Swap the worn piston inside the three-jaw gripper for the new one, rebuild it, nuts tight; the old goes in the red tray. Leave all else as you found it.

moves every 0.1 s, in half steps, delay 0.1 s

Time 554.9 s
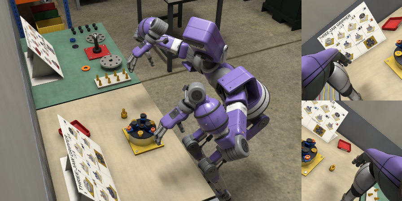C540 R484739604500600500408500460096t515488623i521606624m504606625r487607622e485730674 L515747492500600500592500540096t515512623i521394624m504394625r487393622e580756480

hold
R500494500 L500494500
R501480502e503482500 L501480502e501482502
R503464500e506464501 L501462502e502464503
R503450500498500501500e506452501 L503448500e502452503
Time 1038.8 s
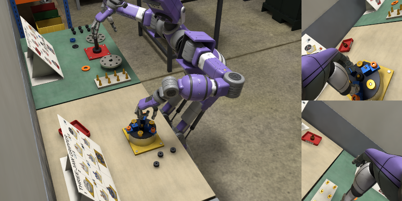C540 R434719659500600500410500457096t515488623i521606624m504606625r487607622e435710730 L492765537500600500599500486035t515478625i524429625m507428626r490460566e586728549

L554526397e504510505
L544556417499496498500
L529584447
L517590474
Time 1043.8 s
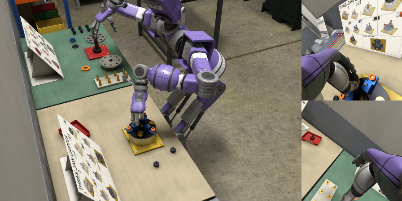C540 R434719659500600500410500457096t515488623i521606624m504606625r487607622e435710730 L477763534499600500508500600019t516471624i524437625m507437625r490457556e553719540

L495520507
L501514502t502476492i498511497
L500506500500500500500t501482495i499508498m499510496
hold
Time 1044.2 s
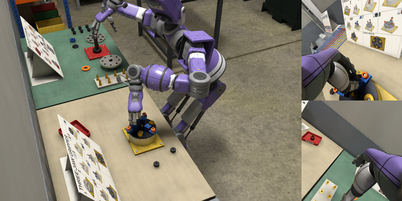C540 R434719659500600500410500457096t515488623i521606624m504606625r487607622e435710730 L475767537500600501501499600019t516471624i524436625m507437625r490457556e547720539

hold
hold
L503504500
L504508502
L501510502
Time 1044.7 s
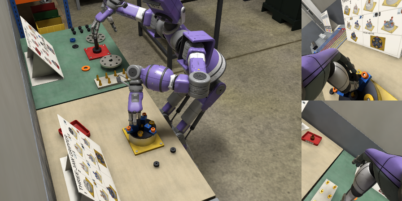C540 R434719659500600500410500457096t515488623i521606624m504606625r487607622e435710730 L475767537500600500501500600019t515471625i524437625m506437625r490457556e547720539

L498510501
L498510501
L500512500
L500512500
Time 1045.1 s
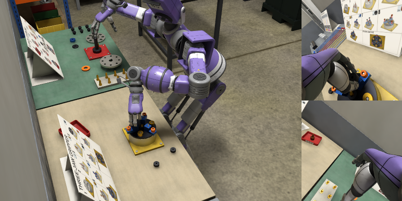C540 R434719659500600500410500457096t515488623i521606624m504606625r487607622e435710730 L475769537500600500500500600019t515471625i524437625m506437625r490457556e548721539

L502510499
hold
L500500500t502479493i498509497m499511496
Lt502477492i498510496
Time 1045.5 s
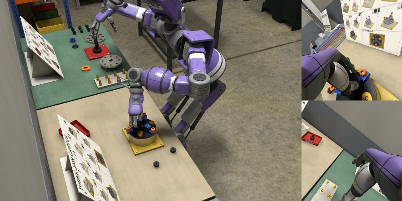C540 R434719659500600500410500457096t515488623i521606624m504606625r487607622e435710730 L475771537500600500501500600019t515471625i524437625m506437625r490457556e548721539

hold
Li498510497
Lm500511495
hold
L500500500500502500500m500512495
L500500500500514500500t503475491i498512496m500513494
L502500499500534500500
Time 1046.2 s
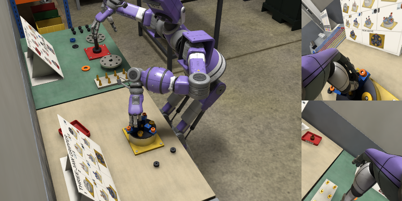C540 R434719659500600500410500457096t515488623i521606624m504606625r487607622e435710730 L475771537500600500501500600019t515471624i523437625m505437625r490457556e548721539

L500500497500570500500t502474491
L500500497500600500500
L500500497500618500500t501471489i498514495m500514494
L500500497501620502500t501467486i498516494m500516493
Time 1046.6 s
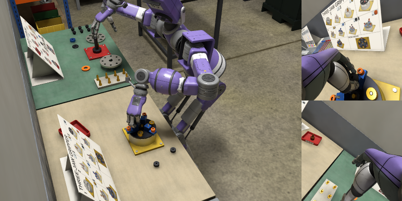C540 R434719659500600500410500457096t515488623i521606624m504606625r487607622e435710730 L475771537501600500544499590019t517471624i523437625m506438625r490457556e560723540

L500500497501610502500t502464484i498518493m500517492
L500500497501602502500
L500500497501596502500
L500500497501596502500
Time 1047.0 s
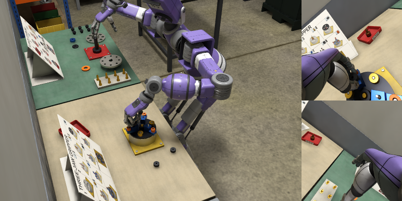C540 R434719659500600500410500457096t515488623i521606624m504606625r487607622e435710730 L475771537502600500595499532018t517471624i524437625m507438625r490457556e573725543

L499500498501598502500
Re502500499 L499502498501602502500e449492487
L499502498503610500500
L499500498502616499500
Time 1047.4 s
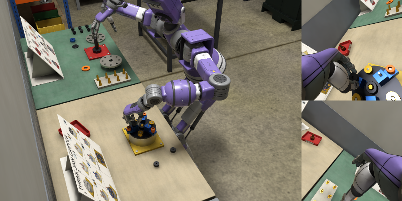C540 R434719659500600500410500457096t515488623i521606624m504606625r487607622e435710730 L475771537500600499593499464018t517471624i525437625m508438625r490457556e568724542

L499500498500616500500
L497500500500620500500e385492496
L497500500500622500500
L499500498499620498500
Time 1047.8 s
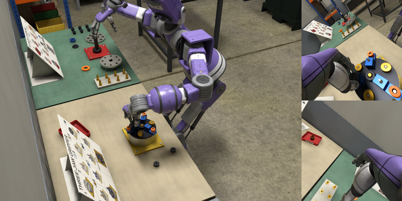C540 R434719659500600500410500457096t515488623i521606624m504606625r487607622e435710730 L475771537499600500536500407018t517470624i525437625m508438625r490457556e548723539

L499500498499620498500e392492518
L497500500498618497500e406478523
L497500500498608497500e429454523
Re500500500 L500500500499612498500e444440526
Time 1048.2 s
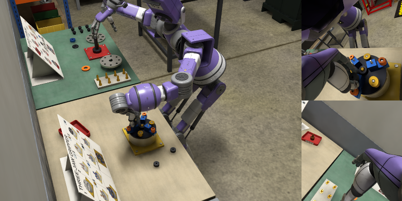C540 R434719659500600500410500457096t515488623i521606624m504606625r487607622e435710730 L475771537499600500455500410018t517470624i525437625m508437625r490457556e528721542

L500500500499616498500e463440524
L499500498499592498500
L499500498499544498500
hold
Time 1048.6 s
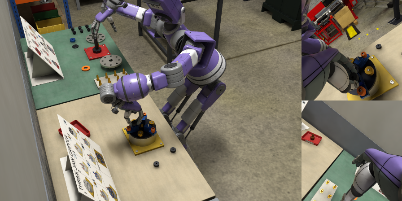C540 R434719659500600500410500457096t515488623i521606624m504606625r487607622e435710730 L475771537499600501407500464018t516470624i525437625m508437625r490457556e519711546

hold
Lt502467486i496516494
L499500498499498498500t501483495i498508498m499509497
L499500498500492500500t501500500i501500500m500501500
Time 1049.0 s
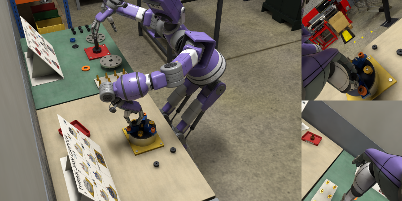C540 R434719659500600500410500457096t515488623i521606624m504606625r487607622e435710730 L475771537500600500405500469019t516470624i524437625m508437625r490457556e519711546

L499498498500482500500t500501500i501499500m500499500
L499498498498466501500t500501500i500499500m500499500
L500498500498432501500t500502499i499498499m500499499e511502494
L502498499500400500500t500503499i500497499m500498499
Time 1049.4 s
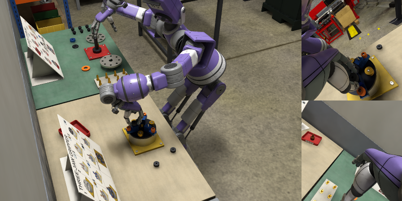C540 R434719659500600500410500457096t515488623i521606624m504606625r487607622e435710730 L475770537499600500412499453023t516472625i525435625m508434626r490457556e519712546

L502498499500382500500t500506500i500494500m500495499r500502504
L500500500500378500500t500504500m499495499r500503506e568510477
L500498500500378500500t500501501i499498501m499497500r500503507
L500498500503378500500m499500500r500501506e602502481
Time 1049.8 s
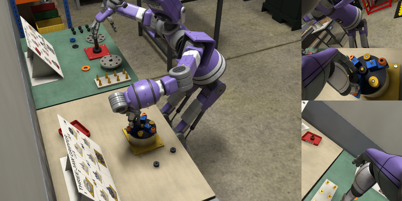C540 R434719659500600500410500457096t515488623i521606624m504606625r487607622e435710730 L475770537500600499475499403033t516477624i525429625m507429625r490459560e528714543

L501498502501378502500t499499500i499501500r500500504
L501498502501376502500
L503498500501376502500r500500501
L501500502501378502500r500500501
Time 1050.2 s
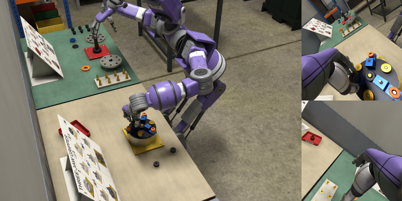C540 R434719659500600500410500457096t515488623i521606624m504606625r487607622e435710730 L475770537501600499557498418032t515476624i524430625m507430625r490460565e550715540

L500500503500388503500
L498498501500396503500
L498496501500402503500
L498498501500402503500
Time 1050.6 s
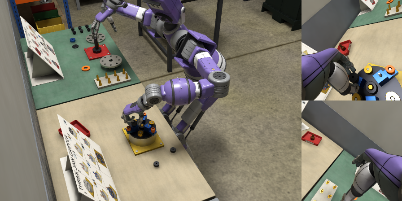C540 R434719659500600500410500457096t515488623i521606624m504606625r487607622e435710730 L475770537502600500598498483032t515476624i524430625m507430625r490460566e569721542

L498500501500404503500
L500500500501402502500
L500500500500398500500
L497500500500390500500
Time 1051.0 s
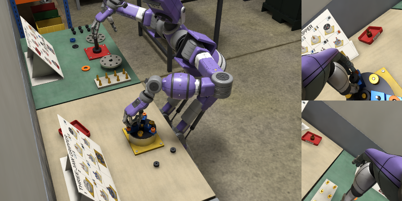C540 R434719659500600500410500457096t515488623i521606624m504606625r487607622e435710730 L475770537501600501587499550032t515476624i524430625m507430625r490460566e572723543

L497500500500382500500
L497502500499380498500
L499500498499376498500
L500502500499376498500e378468504
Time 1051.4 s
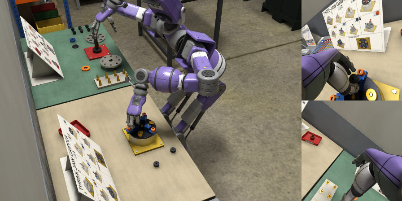C540 R434719659500600500410500457096t515488623i521606624m504606625r487607622e435710730 L475770537499600501522499597032t515476624i524430625m507430625r490460566e557717540

L501504502499380496500e383470513
L501504502499414496500
L500502503500456497500
hold
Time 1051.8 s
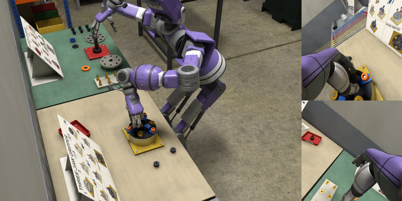C540 R434719659500600500410500457096t515488623i521606624m504606625r487607622e435710730 L475771537499600500454499589032t515476624i524430625m507430625r490460566e536712541

hold
hold
hold
L500500500499502498500t500497500i500503500m500504500
L500500500500504500500t500495500i500505500m500505500
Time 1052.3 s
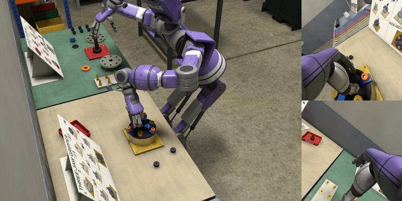C540 R434719659500600500410500457096t515488623i521606624m504606625r487607622e435710730 L475771537500600500452499588032t515476624i524430625m507430625r490460566e535712542

L500500500500506500500
L502500499500510500500t500496500i500505500m500505500
L502500499500514500500t500501500i500505500m500505500
L500502500500524500500i500505500m500499500
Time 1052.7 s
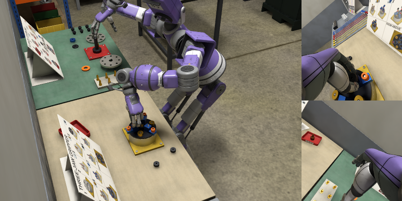C540 R434719659500600500410500457096t515488623i521606624m504606625r487607622e435710730 L475771537500600500457500590023t515473625i524436625m507435625r490460566e536712541

L500502500500558500500i500505500m500498500e551500493
L500502500500596500500t500491498i499502499m500504499
L501500502500616500500t502477493i498508497m499512496r500500497
L503500500500624500500t503465487i497514494m499517493
